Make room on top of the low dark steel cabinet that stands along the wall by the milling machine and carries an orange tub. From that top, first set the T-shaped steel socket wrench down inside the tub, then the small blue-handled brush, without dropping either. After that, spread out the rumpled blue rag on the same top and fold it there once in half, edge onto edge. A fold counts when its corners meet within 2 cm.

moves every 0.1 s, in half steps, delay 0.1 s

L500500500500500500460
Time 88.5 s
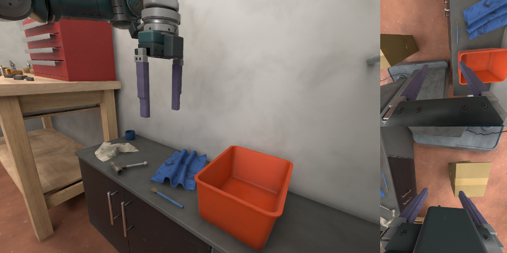C518 R443528264500600500443500418080e405474224 L484525339500600500557500582080e451467384

L499502512500492502500
L498506530500478502500
L497510544500464504500e488622505
L494514553502458506500e480576505
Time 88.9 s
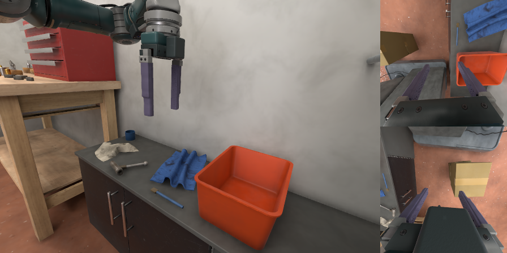C518 R443528264500600500443500418080e405474224 L484525342499600499549502587070e451476385

L496512558504458506500e475526514
L496510556502458506500e475522514
L496510554502458506500e475516514
L496510554502460504500e475512514
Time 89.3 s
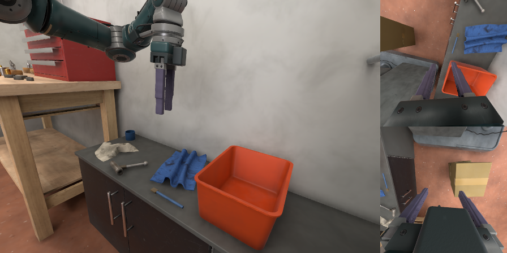C518 R443528264500600500443500418080e404474224 L483528353495600499523502597040e446488386

L498510554502460504500e477506514
L498510554502458506500e477502514
L496510552502458506500e481500511
L493510551502460506500e479502511
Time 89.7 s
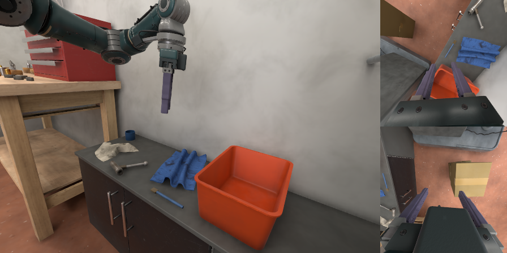C518 R443528264500600500443500418080e404474224 L483530364492600498494502600040e442489389

L489512547502460504500e477504512
L487510545502460504500e475502512
L479512546500460504500e471506512
L471512546498460504500e463506515
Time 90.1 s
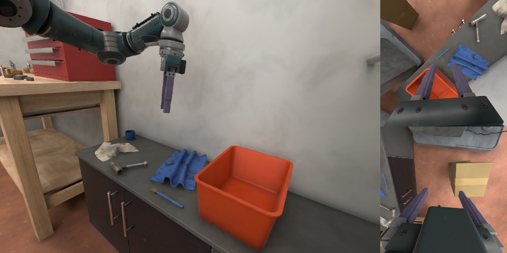C518 R443528264500600500443500418080e404474224 L480532373490599496467501594040e437490391

L463514547496460504500e455510515
L457514545496460504500e449512514
L451514541498460504500e443512512
L447514540498460504500e443510510
